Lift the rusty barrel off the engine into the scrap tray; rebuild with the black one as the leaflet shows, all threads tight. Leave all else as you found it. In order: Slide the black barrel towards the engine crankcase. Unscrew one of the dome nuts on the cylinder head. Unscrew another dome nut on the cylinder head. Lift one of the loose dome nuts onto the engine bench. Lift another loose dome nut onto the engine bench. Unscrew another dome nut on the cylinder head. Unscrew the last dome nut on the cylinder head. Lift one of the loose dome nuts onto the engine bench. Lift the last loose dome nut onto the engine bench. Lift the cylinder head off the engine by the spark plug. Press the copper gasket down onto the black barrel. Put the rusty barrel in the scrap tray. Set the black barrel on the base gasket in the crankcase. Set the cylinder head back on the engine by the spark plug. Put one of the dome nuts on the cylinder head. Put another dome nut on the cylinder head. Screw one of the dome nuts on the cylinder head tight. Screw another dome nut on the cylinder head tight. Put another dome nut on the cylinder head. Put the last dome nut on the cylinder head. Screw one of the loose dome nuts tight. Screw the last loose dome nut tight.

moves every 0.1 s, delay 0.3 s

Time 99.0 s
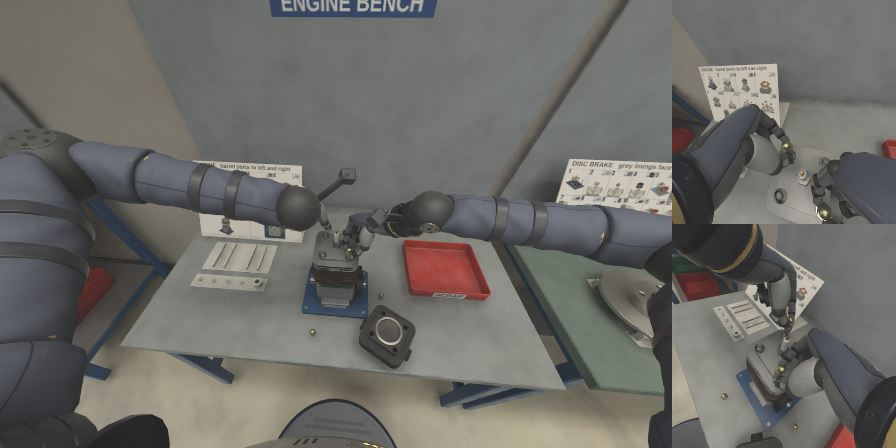C546 R514609332464591481452500588004t515533624i516560625m507544563r490543556l478542551e617557291 L498604350536591519547500412005t516468624i516441625m506455563r490457556l478458551e415540312 E505546

R500490500
hold
hold
R512498508500503500500 L496506512500502498500
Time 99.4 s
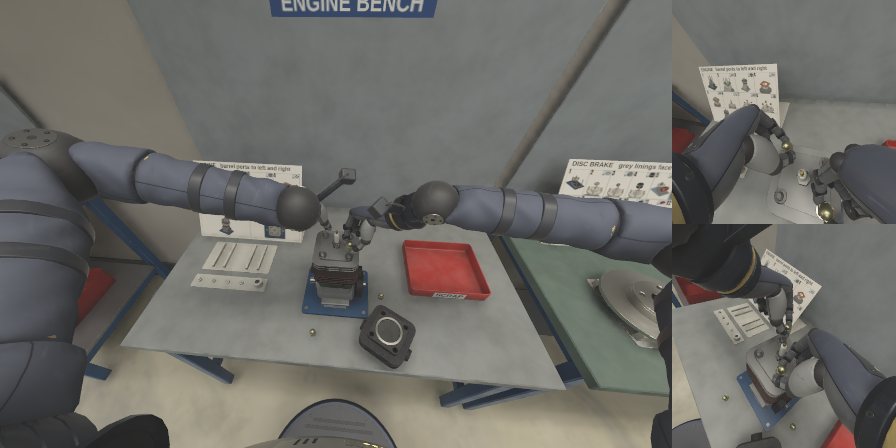C546 R513604333464591481453500588004t515533624i516560625m507544563r490543556l478542551e618554290 L498604350536591519547500412005t516468624i516441625m506455563r490457556l478458551e415540312 E505546

R525498516500507500500 L491513525500505497500
R533505522500510500500 L486522534499507496500
R535516524500510500500e513505486 L484530535499508495500e481519492
R530530521500509500500e509510490 L480538525500507495500e481521491
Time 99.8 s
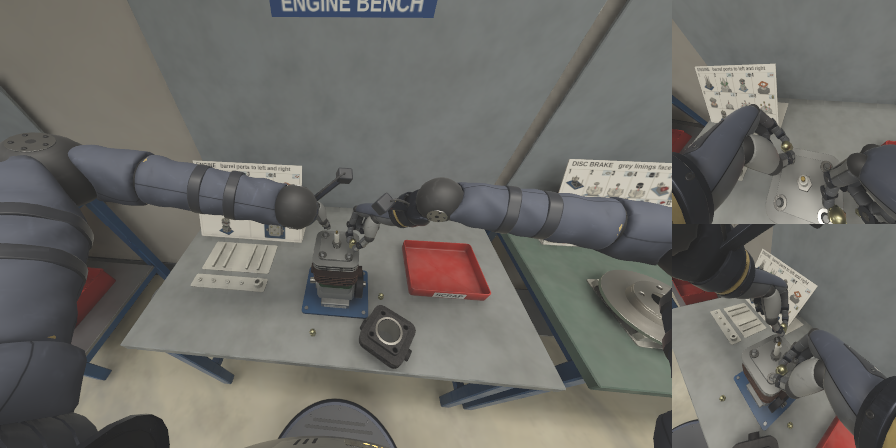C546 R517603335464591482456500590004t515533624i516560625m507544563r490543556l478542551e619554289 L497606353538591518545499411004t515468624i516441625m506455563r490457556l478458551e414541312 E505546

R523540516500507500500 L477543511501507497500e482524490
R517546511500505500500e502514497 L476543494501507500500e482523488
R514547509500504500500e499522498 L477541481501505502500e482521487
R513547508500504500500e498527498 L478540475501504502500e484521486
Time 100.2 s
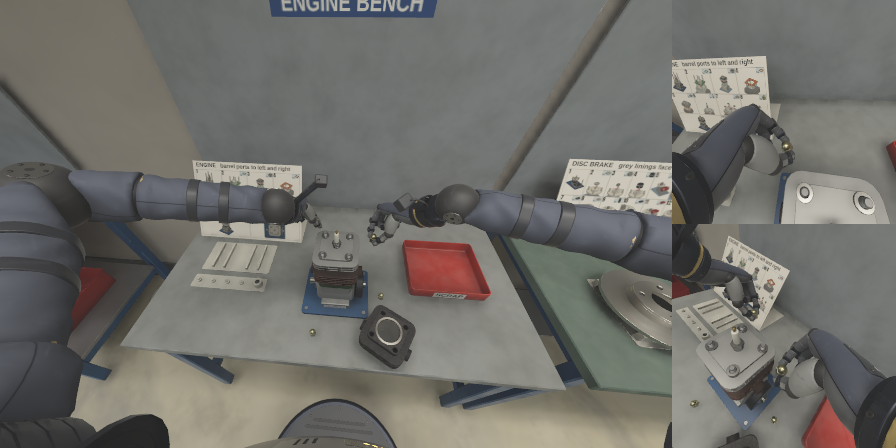C546 R531613344461591487469500595004t515533624i516560625m507544563r490543556l478542551e624556284 L490620365545588513534496406004t515468624i516441625m506455563r490457556l478458551e406549308 E505546

R514549508500504500500e496526499 L479540473501504502500e483522485
R513548510501504500500e495523500 L480539474501505502500e485520484
R512549509501504500500e493524500 L479540474500505503500
R512546508500504500500 L479538475500504502500
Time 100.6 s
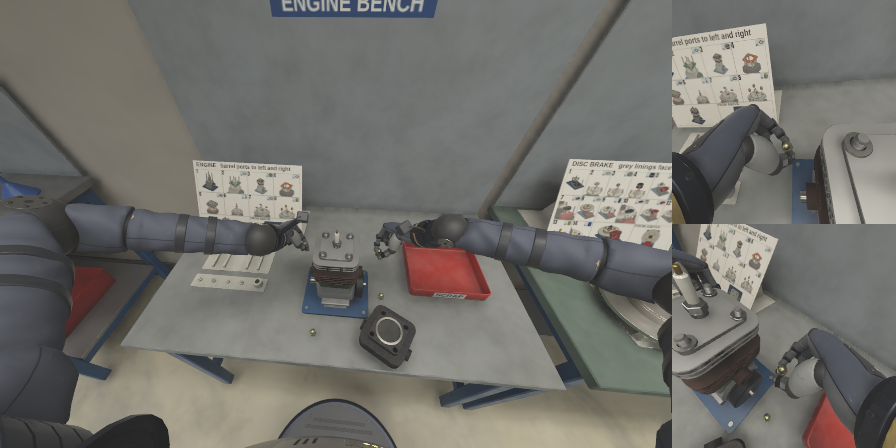C546 R537634349460591489475500597004t515533624i516560625m507544563r490543556l478542551e624566283 L480638357544589510527498404004t515468624i516441625m506455563r490457556l478458551e399559303 E505546

R512543507500504500500 L481537477501504502500
R508538505501503500500 L487534484
R505533503 L493531490500501501500e502518496
R502528502 L497528495e506514501
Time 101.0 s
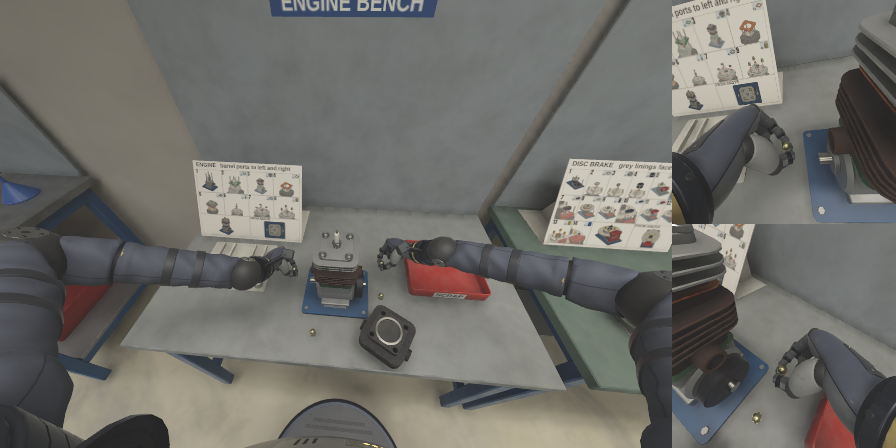C546 R543655353460591491480500598004t515533624i516560625m507544563r490543556l478542551e621576283 L471656345541591508520499402004t515468624i516441625m506455563r490457556l478458551e392568296 E505546

R501524501 L499525499
R500518500 L500518500
R500512499 L500512500
R500505500
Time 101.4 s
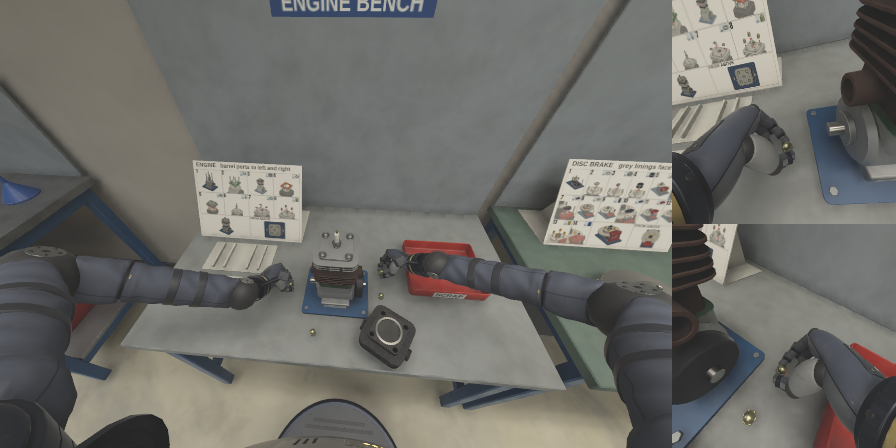C546 R544669354459591493482500598004t515533624i516560625m507544563r490543556l478542551e617585283 L468669341540591507518500402004t515468624i516441625m506455563r490457556l478458551e392576293 E505546

L500501500
hold
hold
hold
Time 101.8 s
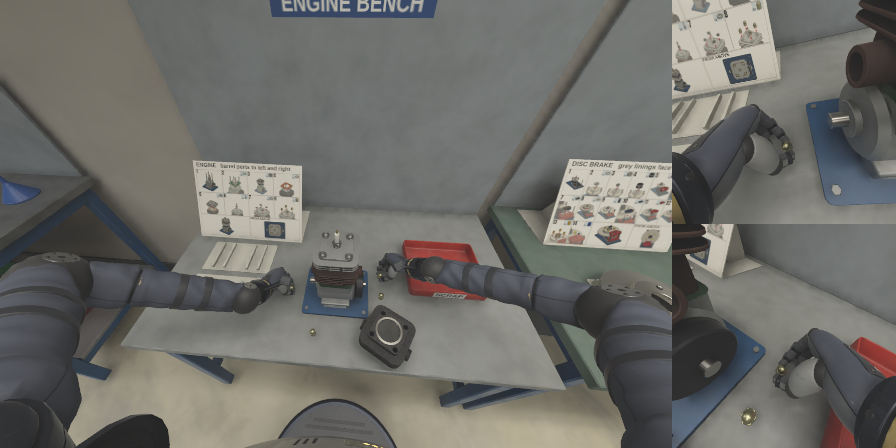C546 R545673354459591493482500598004t516533624i516560625m507544563r490543556l478542551e614588284 L468674342540591507518500402004t515468624i516441625m506455563r490457556l478458551e394580293 E505546

hold
L499500500
L498500501
hold
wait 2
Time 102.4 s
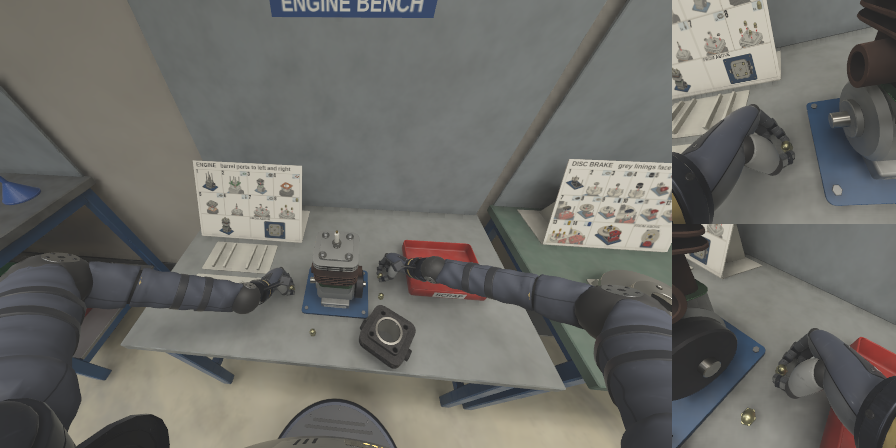C546 R545673354460591493482500598004t516533624i516560625m507544563r490543556l478542551e614588284 L467674342540591507518500402004t515468624i516441625m506455563r490457556l478458551e394580293 E505546

Rt500507498i501494498 Lt501494499i501507498
R500502500t500499500i500499500 L501501500t501500500i500501500
Rt500498500i500501500 Lt500501500i500499500
Rt500497500i500502500 Lt500503500i500497500
Rt500496500i500504500 L500501500t500504500i500496500
R500500499t500492500i500507500m500500502r500499502l500499501 L500499500t500507500i500493500m500500502r500501502l500501501
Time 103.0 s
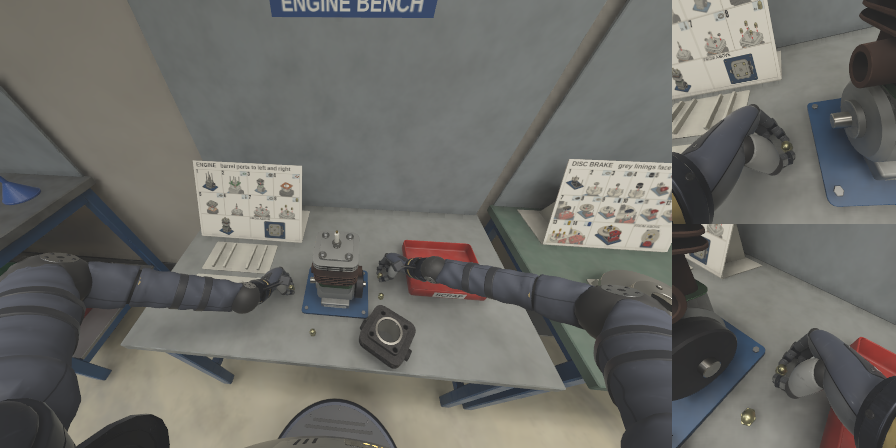C546 R545674354460591493482500598005t516533624i516561625m507544563r490543556l478542551e614588284 L467674342540591507518500402005t515468624i516440625m506455563r490457556l478458551e394580293 E505546

R500488499t499491501i499508500m500497504r500497503l501497503 L500487500t499508500m500503504r500503503l501502505
R500475500t499492501i499508500m499499508r500498506l500499504 L500474500t499505500m500500505r500502506l500501503e493483500
R500468500t499498500i499502500m499499507r500499504l501499503 L500468500t500501500m500500506r500501504l501502505e491477500
R501470499i500499500m500501506l501500505 L500470499m500500506l501501504
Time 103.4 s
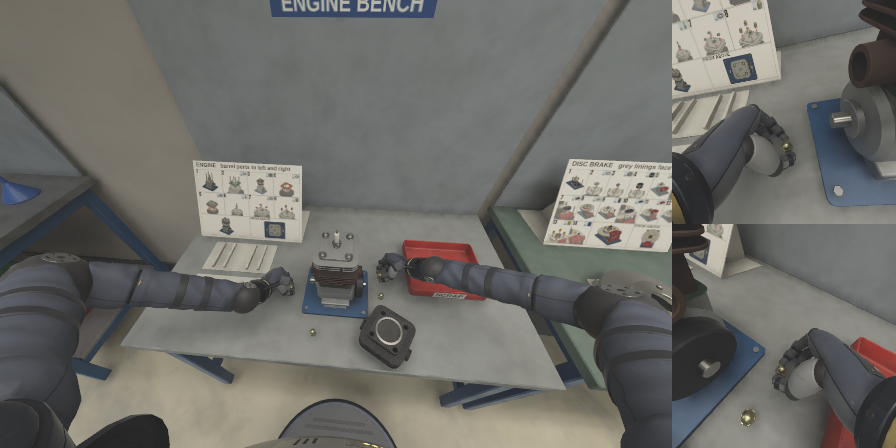C546 R544674354460591493482500598010t516530624i516565625m507544563r490542556l478542551e614588284 L467674342540591507518500402011t516472624i516435625m506455563r490458556l478458551e394580293 E505546

R500481499r500500502 L500482499m500500505r500500502
Rt500501500r500500502l500499504e501492503 Li499500500m500501503r500500502l500500502
Rm500501502r500500502l500500502 L500500501m500500502r500500502l500500502
Rr500500502 Lm500500502r500500502
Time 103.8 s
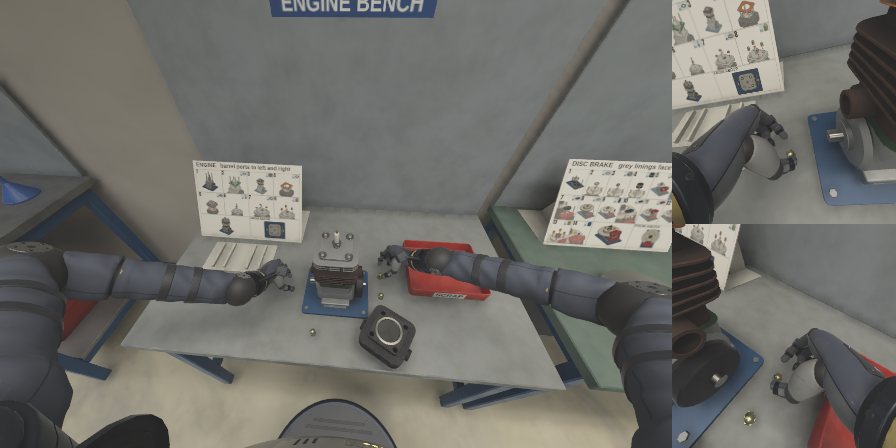C546 R545662354460591493482499598018t515523624i515571625m506543571r490540561l478540556e619582283 L467661342540591507518500402017t515476624i516431625m506456570r490460562l479461557e390572293 E505546

Rr500500502 Li500499500r500500502
Rr500500502 Lt500504501i501494501m500500505
Lt500515502i502483502m499498520
Lt500527501i504474501m498478542
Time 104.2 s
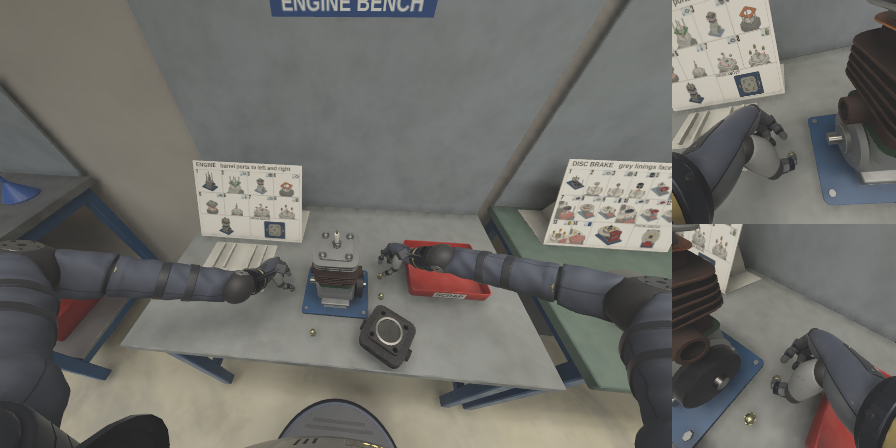C546 R545660354460591493482500598017t515524624i515569625m507544574r490540564l478539559e619580283 L467660342540591507518500402017t515476624i515431625m506457573r490460564l478461559e390571292 E505546

Lt500531498i505471498m499448545r500500501
Lt500523497i507480497m501445529
Lm502457509
hold
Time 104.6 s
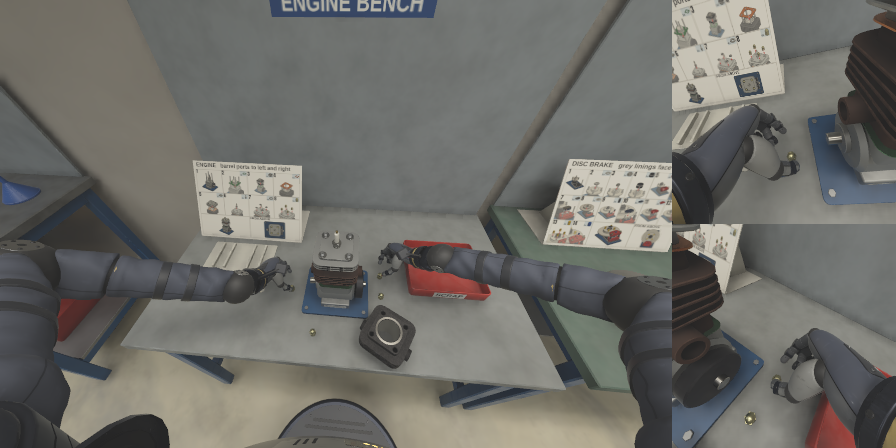C546 R545660354460591493482500598017t515524624i515569625m507544574r490540566l479539559e619580283 L467660342540591507518500402040t515489626i517414628m505454596r490460565l479461560e390571292 E505546

hold
R507486497500501500500 L506483500500502502500t500496501i500505500m500504499
R514471492500503499500 L512465500500505504500t500488502i500513501m500511500
R520462488500504499500 L517454499500506505500t500486501i500511500m500512500e504470510
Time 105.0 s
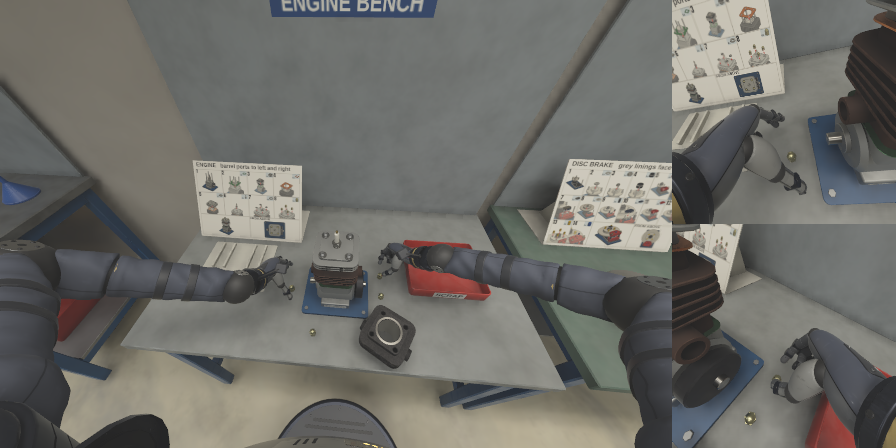C546 R545660354460591493482500598017t515524624i515569625m507544574r490540566l479539559e619580283 L467660342540591507518500402096t515512623i524395625m506396626r490460566l479461560e390571292 E505546

R523460486500504500500 L520451498501507506500t500487500m500512500e506466512
R523458487500504500500 L521450498501507506500t500490500i500507499m500512500e509467512
R523459486499503500500 L521451499500507507500t500488500i500511500m500512500
R523459486499503500500 L521451500500508507500t500487500i500512500m500512500
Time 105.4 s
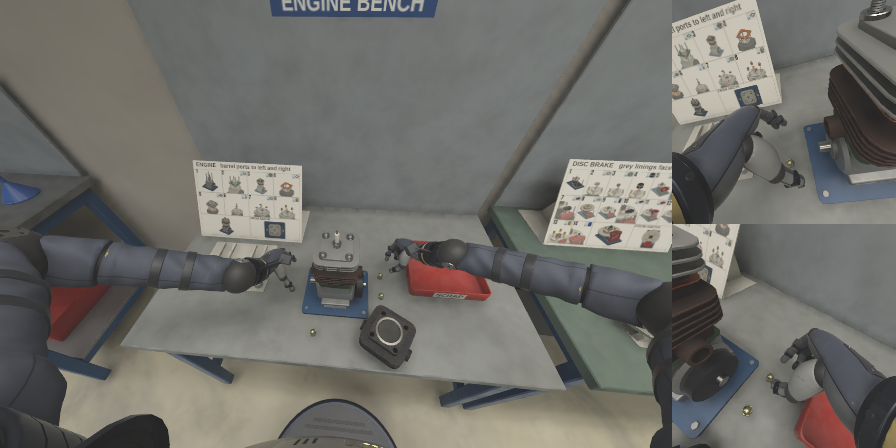C546 R550650351460592495486500599017t515524624i515569625m507544574r490540566l479539559e626575278 L472647342536593505512501401081t515502625i523408626m506404625r490460566l479461560e390563295 E505546

R523459486500504500500 L522451499500508507500t500489500i500512500m500512500e515463510
R523458486500504500500 L524451498500509507500t500491500i500506500m500505500e521460510
R523458486499504500500 L527452498500509508500t500498500i500505500m500505500e525461510
R523458486499504500500 L530454499500510509500t500497500i500504500e530463510
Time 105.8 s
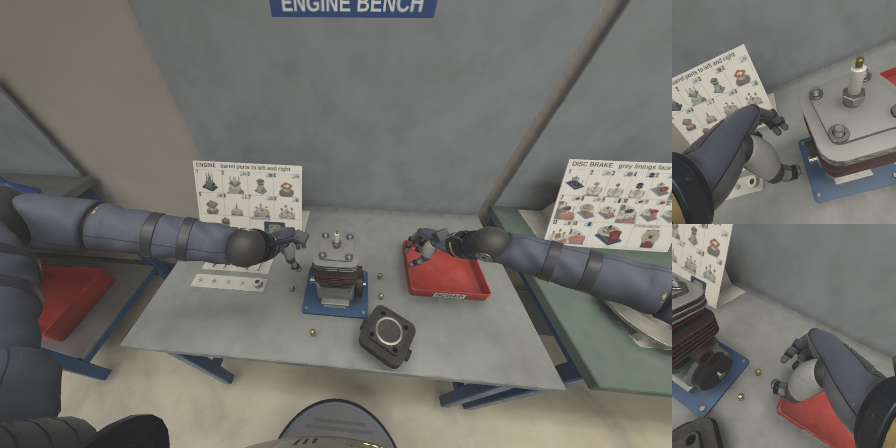C546 R560631345460592497492500600017t515524624i515569625m507544574r490540566l479539559e635565266 L480626341527596503501503400054t515488625i523418625m506419625r490460566l479461560e395549299 E505546

R523459486500504499500 L532457499500512510500i500502500e533462508
R523459487500504499500 L535461499501513511500t500493499i500504500m500505499r500500498l500500498
R523459487499503500500 L534468498501513511500t500499500i500501500m500501500r500499500l501500500
R523460487499503500500 L524492499500508507500m500499500r500500501
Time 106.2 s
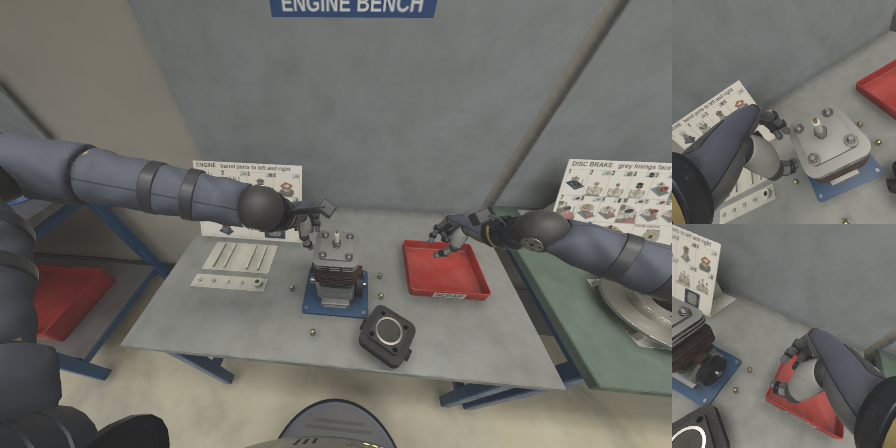C546 R571612339460592500499500600017t515524624i515569625m507544574r490540566l479539559e641557253 L492604341515599500487502401039t515481625i523426625m506427625r490460566l479461560e405532304 E505546

R521462488500504500500 L511514500r500500501l500500501
R515470491500503500500 L502516500500501500500
R510479494
R505489496
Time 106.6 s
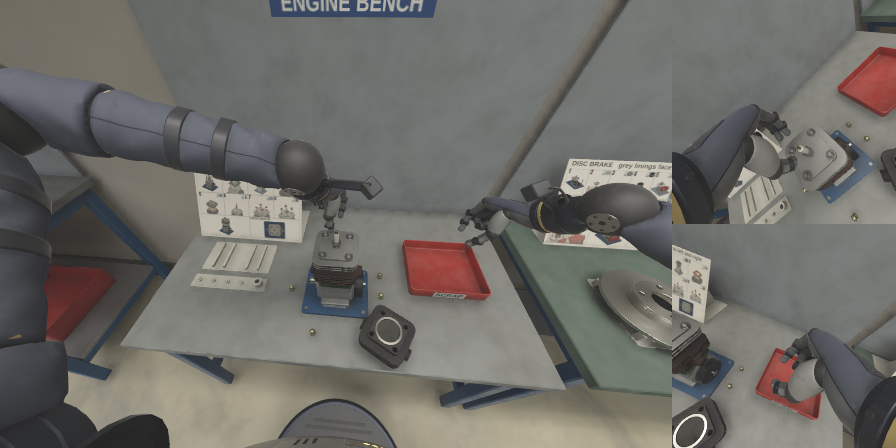C546 R581594333461592502505500600017t515524624i515569625m507544574r490540566l479539559e643553241 L504592341500600500470500405034t515477624i523428625m506429625r490459566l479461559e419520308 E505546

R502497498499501500500 L500500500
hold
R500500501500500500500
L499502500
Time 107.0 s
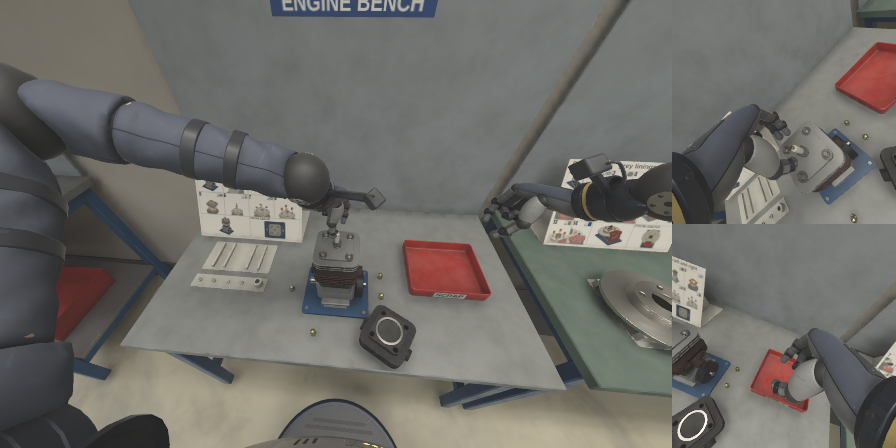C546 R587584330461592503507500600017t515524624i515569625m507544574r490540566l479539559e645553235 L506596340500600500469500405036t515478625i523428625m506427625r490460566l478461560e421522309 E505546

L499513500e503504503
L500524500
L501526500
L500523500
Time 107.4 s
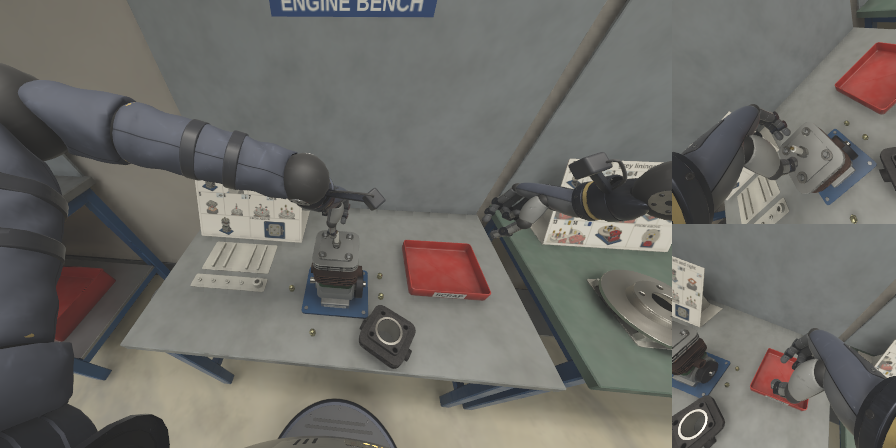C546 R586584330461592503508500600017t515524624i515569625m507544574r490540566l479539559e644553235 L505597340500600500469500405036t515478625i523428625m506427625r490460566l478461560e421523309 E505546

L499520500
L499517499
L500510499
R500500500
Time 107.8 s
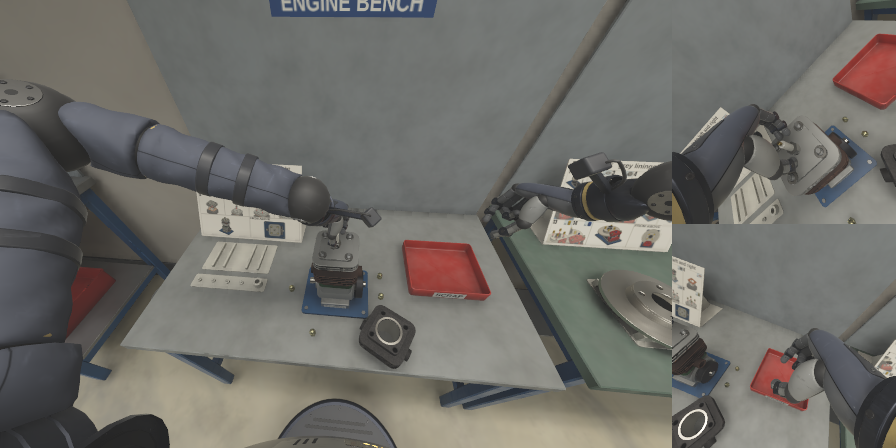C546 R586584330461592503508500600017t515524624i515569625m507544574r490540566l479539559e644553235 L505607340500600500469500405036t515478625i523428625m506427625r490460566l478461560e422528312 E505546

hold
hold
Lt500495500i500504500m500504500
Lt500487500i500512500m500512500
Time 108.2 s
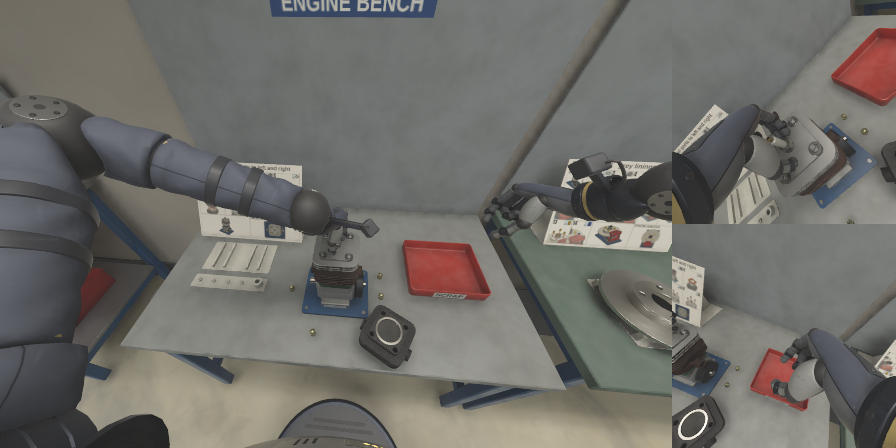C546 R586584330461592503508500600017t515524624i515569625m507544574r490540566l479539559e644553235 L505612340500600500469500405036t515478625i523428625m506427625r490460566l478461560e423532313 E505546

Lt500487500i500512500m500512500
Lt500497499i500502499m500502499
Lt501489496i499505498m500504497r500500498l501500498
Lt502478491i498510496m500510495r500500497
Lt503471488i498515495m499514494r500500497l501500497
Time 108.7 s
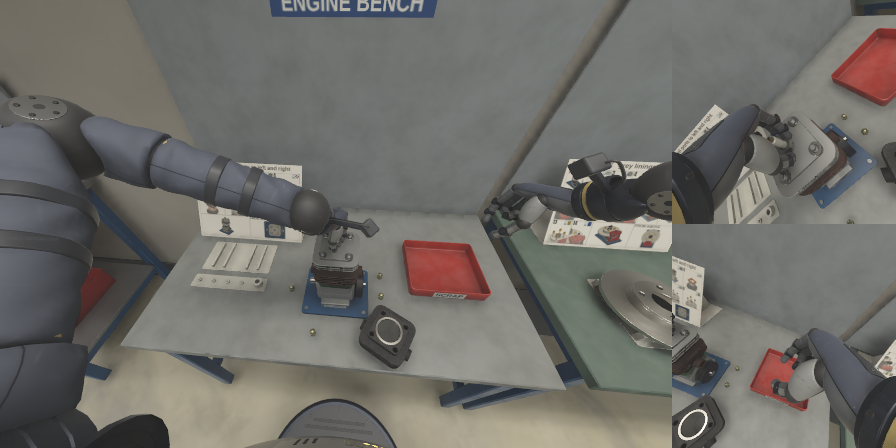C546 R586584330461592503508500600017t515524624i515569625m507544574r490540566l479539559e644553235 L505612340500600500469500405017t515469625i524437626m506436626r490460566l478461560e423531313 E505546

Lr500500497
Lr500500497l500500497
Lm500514495r500500497
L499499501r500500497l500500498
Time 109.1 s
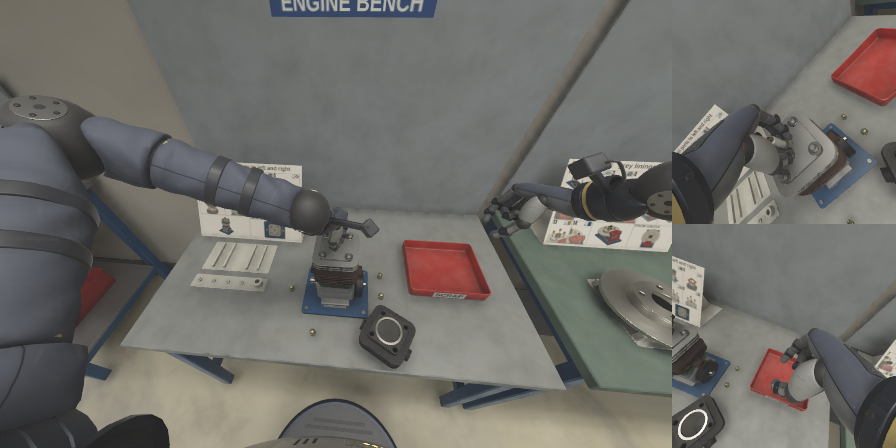C546 R586584330461592503508500600017t515524624i515569625m507544574r490540566l479539559e644553235 L505612340500600500469500405013t515466623i524439625m506437624r490460563l479461557e423532313 E505546

L499496501501499500500r500499497l500499498e501495499
L499494500e500493498
L500491500502500499500m499514493r500499498l500499498
L499489500
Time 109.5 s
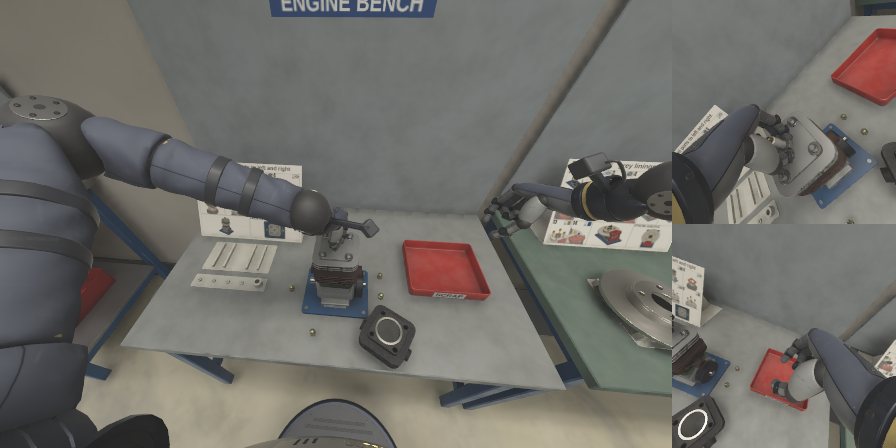C546 R586584330461592503508500600017t515524624i515569625m507544574r490540566l479539559e644553235 L505612340500600500469500405013t515466624i524439625m506437625r490460560l479461555e423532313 E505546

hold
L500494500501500500500r499499499l500499499
hold
hold
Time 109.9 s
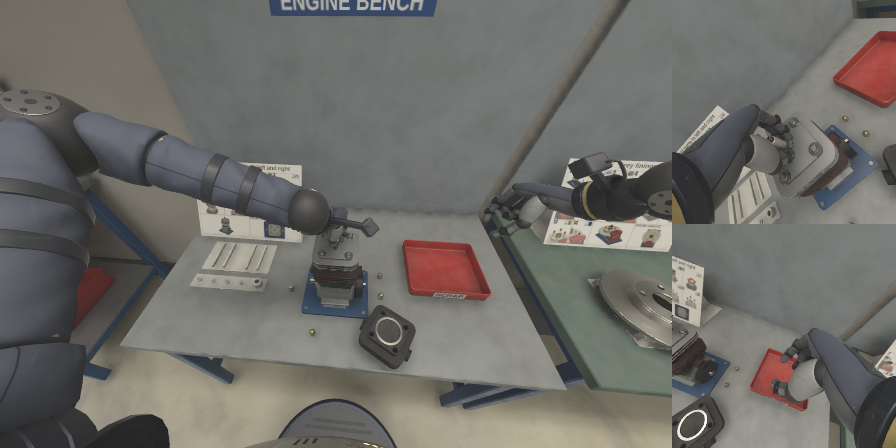C546 R586584330461592503508500600017t515524624i515569625m507544574r490540566l479539559e644552235 L505610340501600501469502405013t515466624i524439625m506437625r490459557l478459552e423530312 E505546

L499495500r500499499
L500493499
L500490499
L500489499
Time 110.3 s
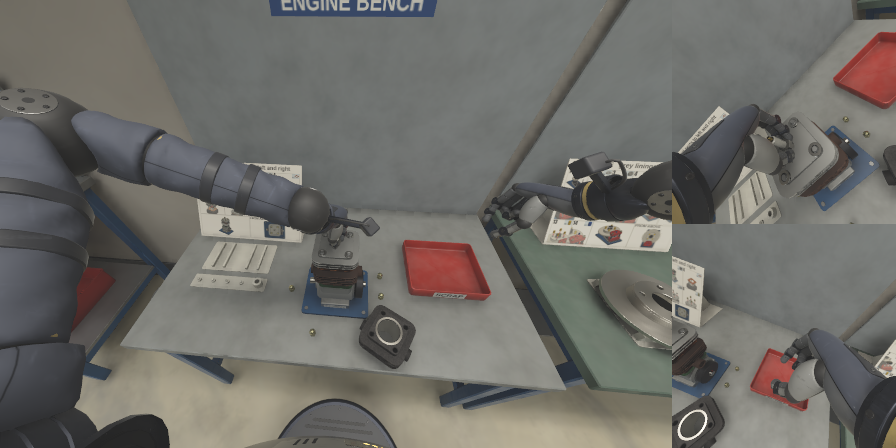C546 R586584330461592503508500600017t515524624i515569625m507544574r490540566l479539559e644552235 L505610340501600502469502405013t515466624i524440625m506437625r490458557l478458552e423530312 E505546

L500490499
L500488499
L500488499
L500490499
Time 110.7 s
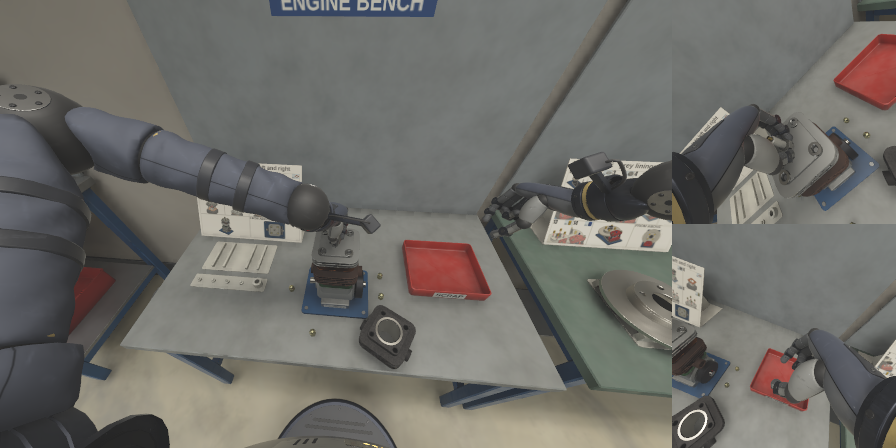C546 R586584330461592503508500600017t515524624i515569625m507544574r490540566l479539559e644552235 L505608340501600502469502405012t515466624i524440625m506437625r490458556l478458551e422528312 E505546

L500492499
L500491499
L500491499
L500491499
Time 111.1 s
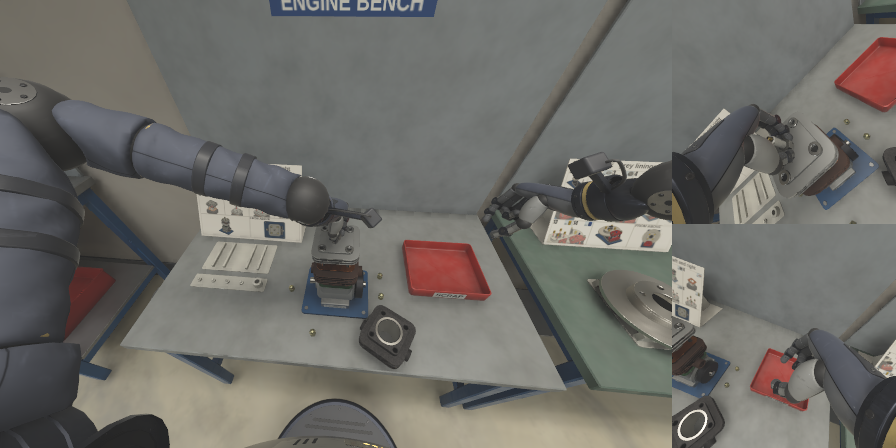C546 R586584330461592503508500600017t515524624i515569625m507544574r490540566l479539559e644552235 L506604340501600502469502405012t515466624i524440625m506437625r490458556l478458551e422527311 E505546

L499491499
L499491499
L500491499e501494498
L500491499e501492497
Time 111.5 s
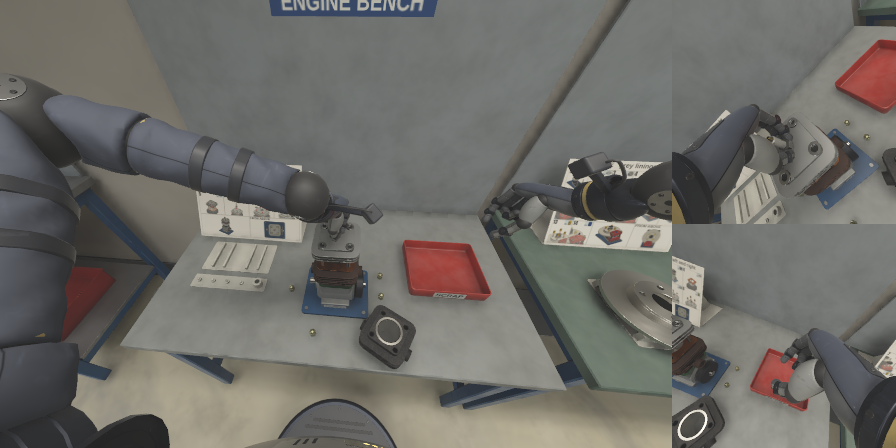C546 R586584330461592503508500600017t515524624i515569625m507544574r490540566l479539559e644552235 L506602340501600502469502405012t515466624i524440625m506437625r490458556l478458551e422526310 E505546

L500491499
L500491499
L500491499
L499491499
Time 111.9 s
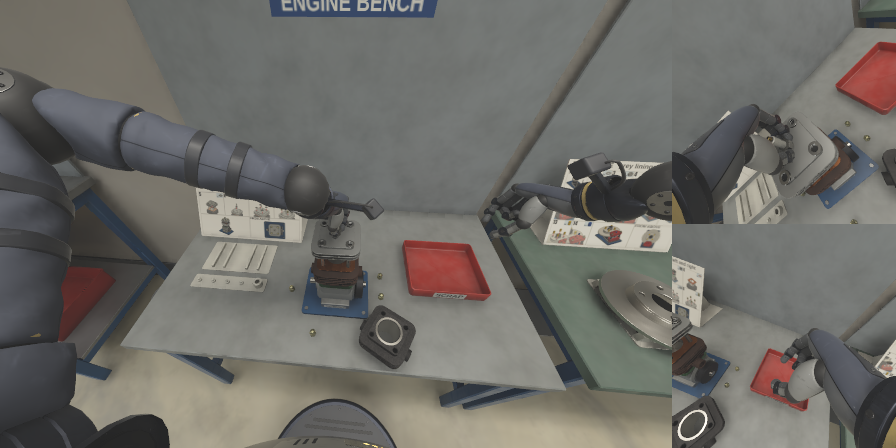C546 R586585330461592503508500600017t515524624i515569625m507544574r490540566l479539559e644553235 L506600340501600502469502405012t515466624i524440625m506437625r490458556l478458551e421524309 E505546

L500491499
L500491499
L500493499
hold
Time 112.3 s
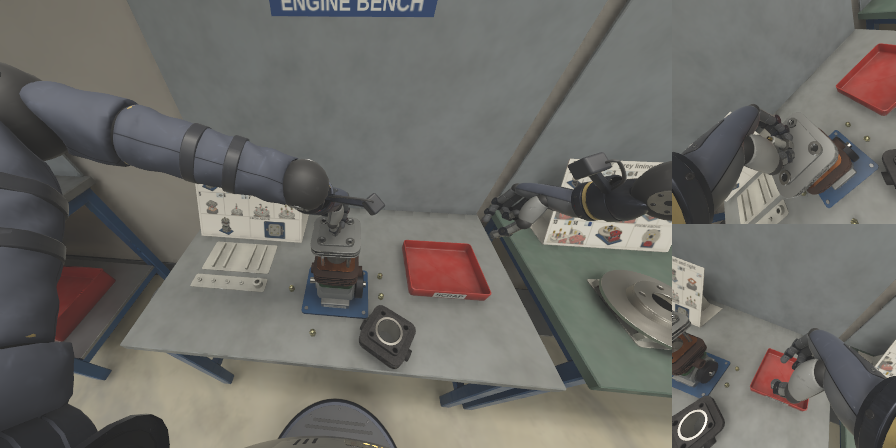C546 R586584330461592503508500600017t515524624i515569625m507544574r490540566l479539559e644552235 L505597340501600502469502405012t515466624i524440625m506437625r490458556l478458551e421522308 E505546

hold
hold
hold
L500497498
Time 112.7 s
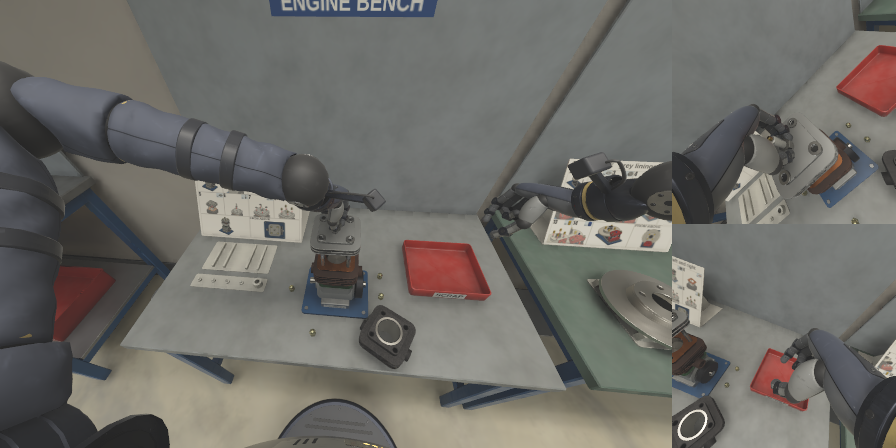C546 R586584330461592503508500600017t515524624i515569625m507544574r490540566l479539559e644552235 L506596340501600502469502405012t515466624i524440625m506437625r490458556l478458551e421522308 E505546

hold
hold
L498495499
L488490500501499500500
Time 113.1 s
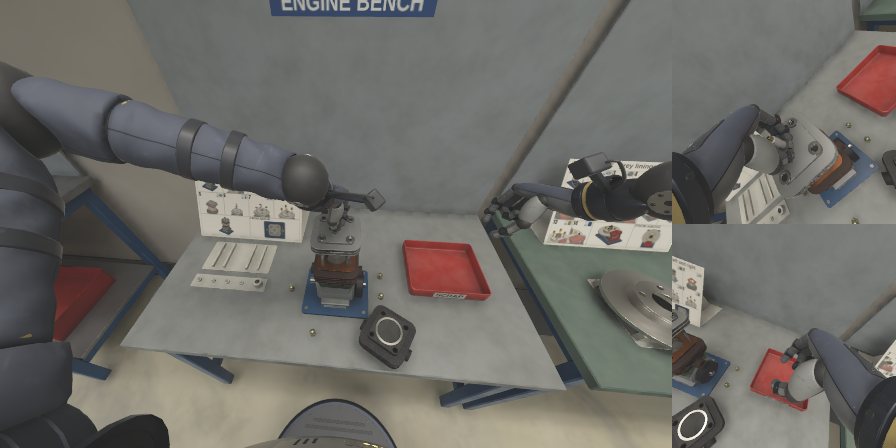C546 R586584330461592503508500600017t515524624i515569625m507544574r490540566l479539559e644552235 L506596340501600502469502405012t515466624i524440625m506437625r490458556l478458551e421522308 E505546

L475485502
L464488504500498500500i498511496m500515492r500499500e467499482
L457494505500498500500e463503479
L455497505500498500500e462507477
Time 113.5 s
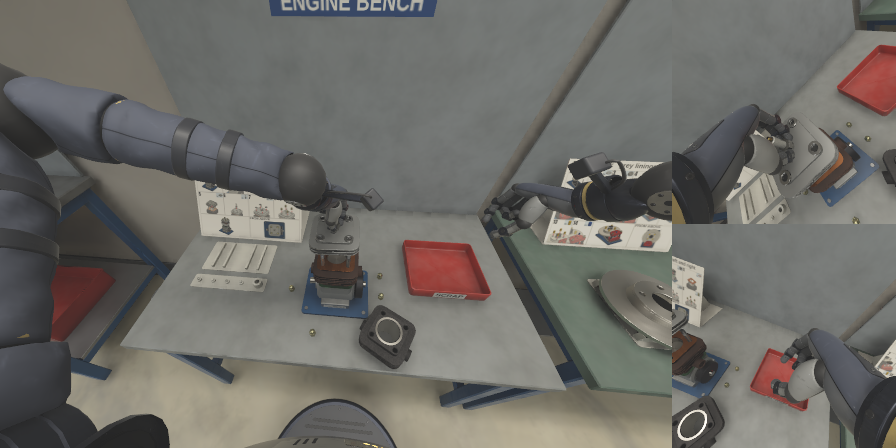C546 R586585330461592503508500600017t515524624i515569625m507544574r490540566l479539559e644552235 L503594340501600503470503405012t515466624i524440625m506437625r490458556l478458551e418521307 E505546

L456497506500498500500e463509475
L457499505500498500500e465511474
L457501503500498500500e467513473
L457506500501497500500e469516472
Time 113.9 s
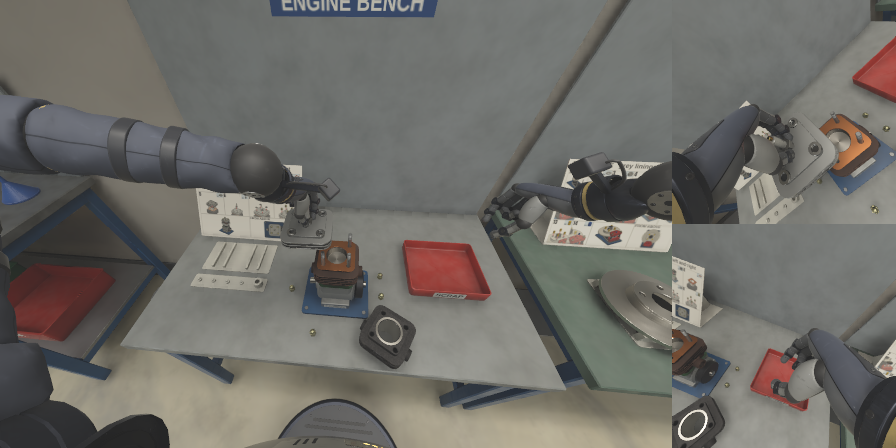C546 R587584330461592503508500600017t515524624i515569625m507544574r490540566l479539559e645552235 L486592343501600503473503404013t515466624i524440625m507437625r490457556l478458551e403523298 E505546

L459512497501497500500e471519472
L466520491500497500500e475526476
L473526486500497500500e478529478
L482532482500497500500e484525483
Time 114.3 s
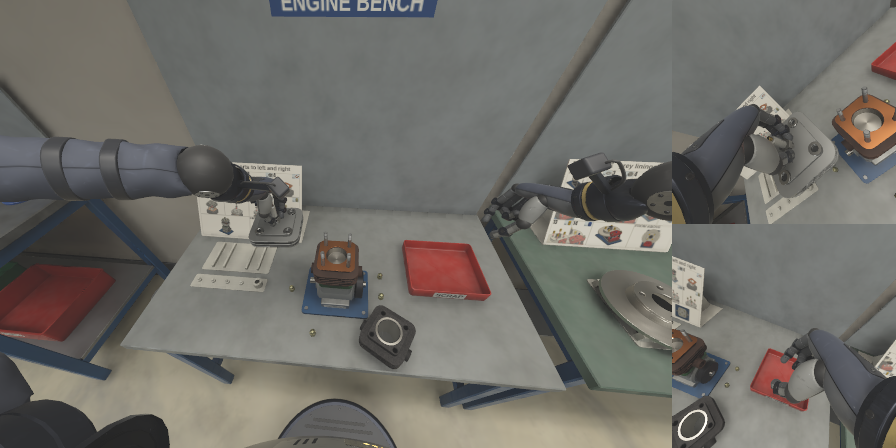C546 R586584330461592503508500600017t515524624i515569625m507544574r490540566l479539559e644553235 L466595344501600503476503403013t515466624i524440625m507437625r490457556l478458551e387530286 E505546

L491534480e491524490
L497535478500498500500
L500535477501498499500
L502535477501498499500
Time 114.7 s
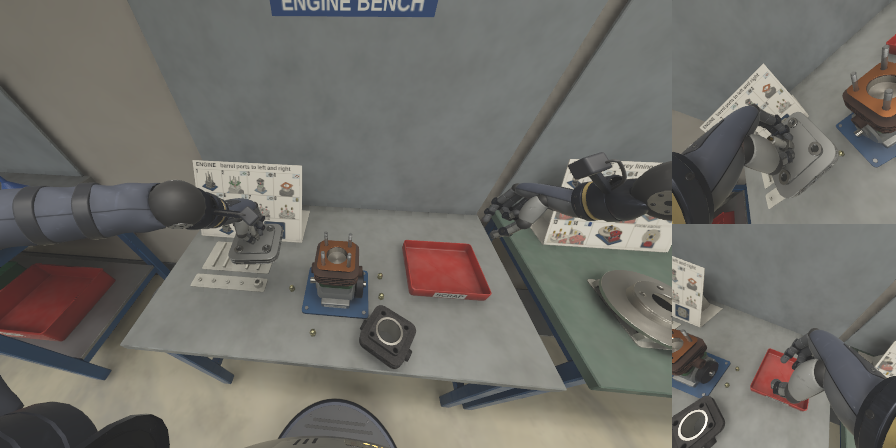C546 R587584330461592503508500600017t515524624i515569625m507544574r490540566l479539559e645552235 L454607339502600503481503402013t515466624i524440625m507437625r490457556l478458551e378542277 E505546

L503535477500498500500e501522504
L503535477500498500500
L503535477501498500500
L503534478501498500500
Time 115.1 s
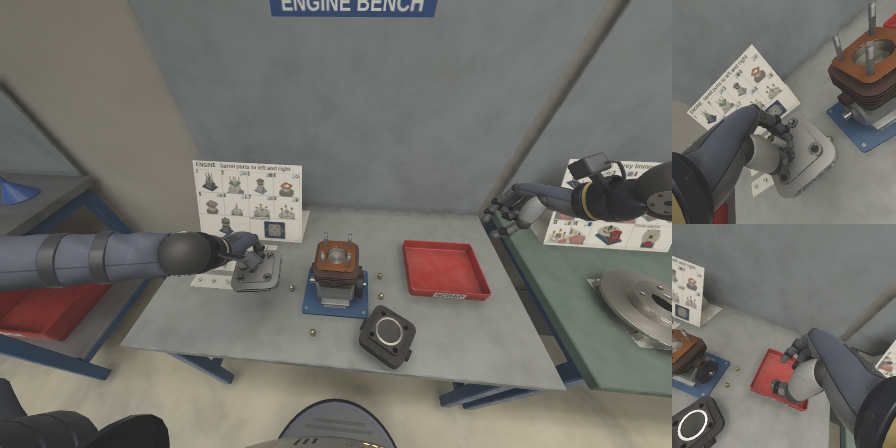C546 R587584330461592503508500600017t515524624i515569625m507544574r490540566l479539559e645553235 L453625329502600504484504401013t515466624i524440625m507437625r490457556l478458551e376551275 E505546

L502532481
L501529486500499500500e504520502
L501526491
L501525496
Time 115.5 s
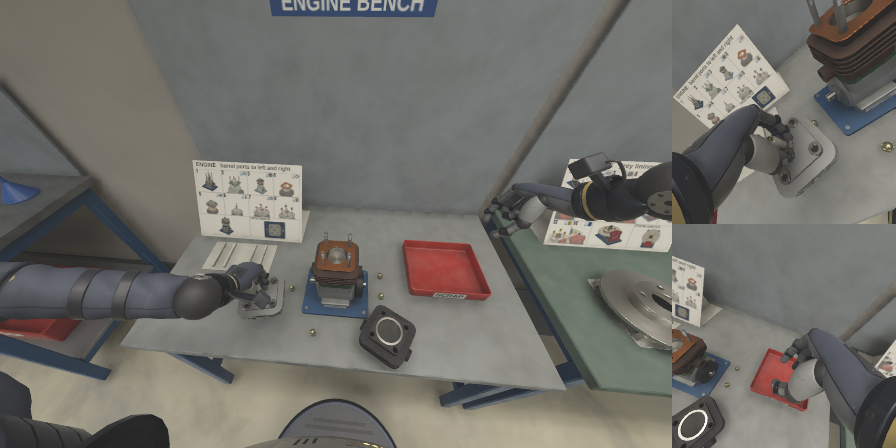C546 R587584330461592503508500600017t515524624i515569625m507544574r490540566l479539559e645552235 L454642319502600504487504401013t515466624i524440625m507437625r490457556l478458551e378560278 E505546

L500524499
L500518499
L500511499
L501506499
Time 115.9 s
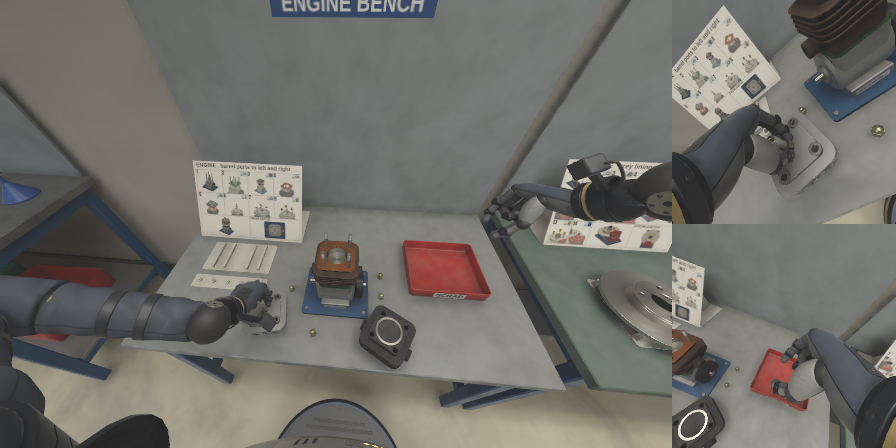C546 R587585330461592503508500600017t515524624i515569625m507544574r490540566l479539559e645553235 L455656316502600504488504401013t515466624i524440625m507437625r490457556l478458551e380569280 E505546

L501504500
L500501500
hold
hold
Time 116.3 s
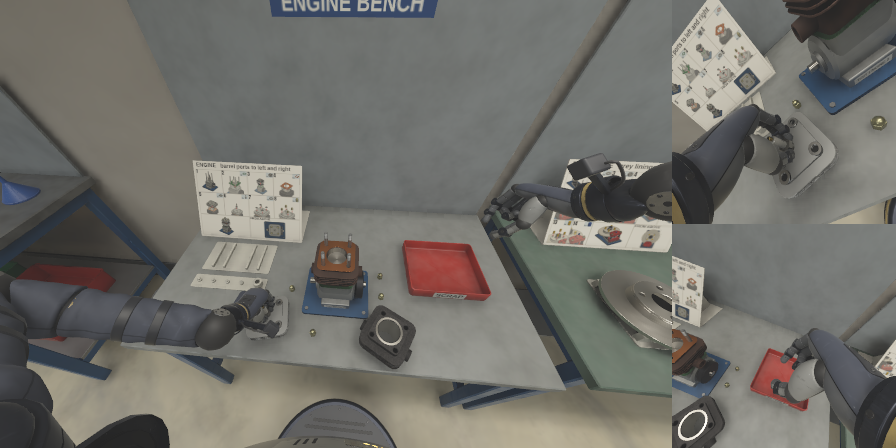C546 R587585330461592503508500600017t515524624i515569625m507544574r490540566l479539559e645553235 L455663315502600504488504401013t515466624i524440625m507437625r490457556l478458551e382573281 E505546

L500497499
L500500499t502480492i498508497m498512494
Lt501493498i499503499m499504498
L500498499t500501500i500499500m500499500
Lt500502500i500498500m501498500
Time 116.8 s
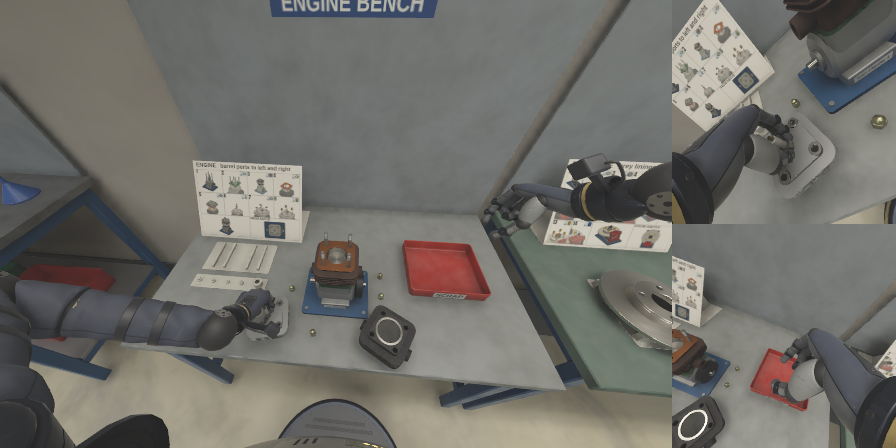C546 R587585330461592503508500600017t515524624i515569625m507544574r490540566l479539559e645553235 L455664315502600504488504401013t515466624i524440625m507437625r490457556l478458551e382574281 E505546

Lt500503500i500497500m501497500
Lt500504500i500496500m501496500
L500498500t500510500i500491500m500492500r500502503l501502502
L500486500m499495500r500501503l500501503
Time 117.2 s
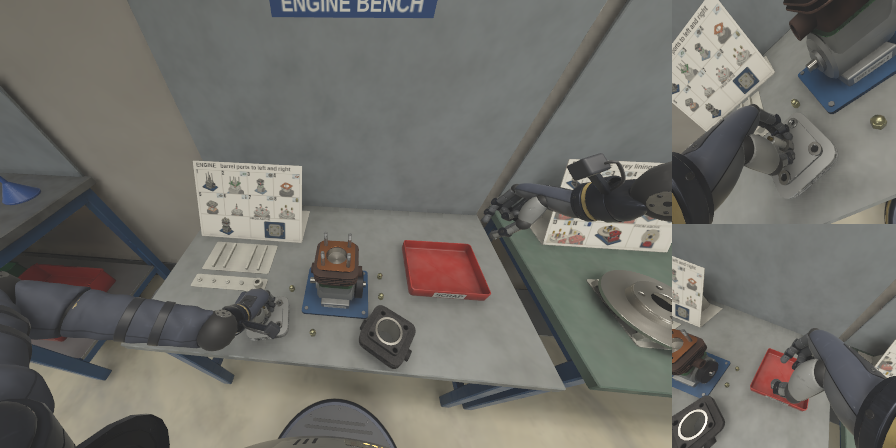C546 R586585330461592503508500600017t515524624i515569625m507544574r490540566l479539559e644553235 L455664316502600504488504401016t515468624i524438625m507435625r490457556l478458551e382574281 E505546

L499473500r500502507l500502506e492484495
L499467499r500500504e491481493
L500468499r500500504l500500503e491484491
L500480499r500500502l501500502e494490494
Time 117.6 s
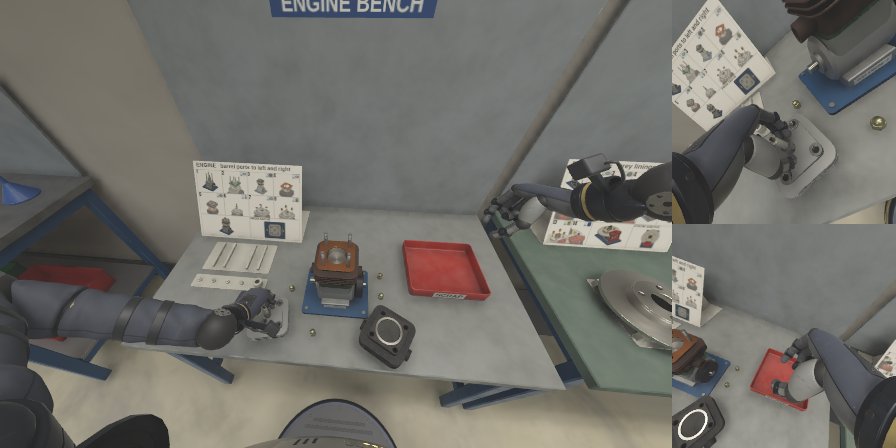C546 R586585330461592503508500600017t515524624i515569625m507544574r490540566l479539559e644553235 L455661316502600504488504401032t515476624i524430625m507428625r490458558l478460553e381572281 E505546

Lr500500502
hold
Lr500501501l500500501
Lr500501501
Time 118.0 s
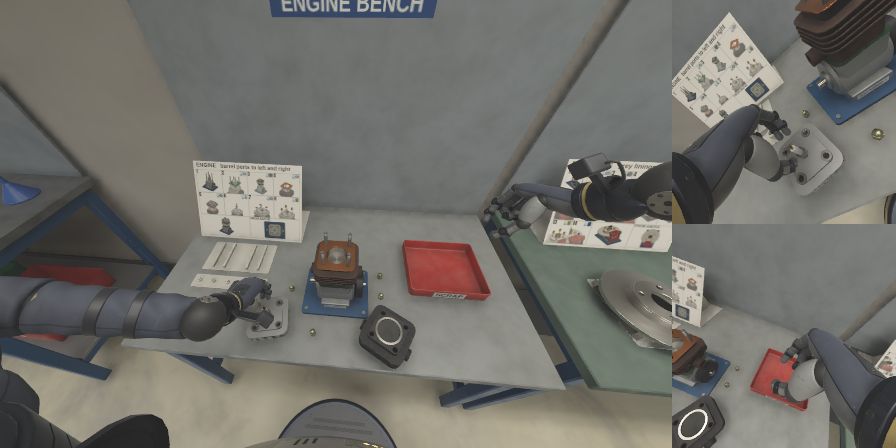C546 R586584330461592503508500600017t515524624i515569625m507544574r490540566l479539559e644553235 L455648316502600504488504401035t515478624i524428625m506428625r490459564l478460558e378566278 E505546

hold
L501499500r500500501
L501500501
hold
